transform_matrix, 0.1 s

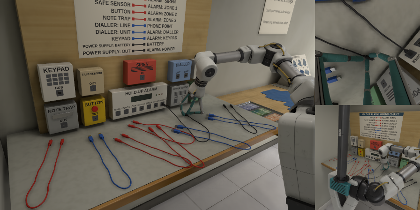R 632 -116 12, 34 -5 -94, 93 -14 35, 16, tips 0 -19 167, 10 5 201, -11 5 201. Base. Camera -26 717 495, 67 -63 -39, -67 -74 5
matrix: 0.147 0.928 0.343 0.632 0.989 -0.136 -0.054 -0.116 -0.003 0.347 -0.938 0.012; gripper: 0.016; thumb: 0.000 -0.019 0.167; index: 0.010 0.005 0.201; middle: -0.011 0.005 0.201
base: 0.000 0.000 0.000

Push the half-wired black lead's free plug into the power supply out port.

matrix: 0.147 0.929 0.340 0.632 0.989 -0.136 -0.054 -0.116 -0.004 0.344 -0.939 0.009; gripper: 0.000; index: 0.001 -0.001 0.197; middle: 0.000 0.001 0.197
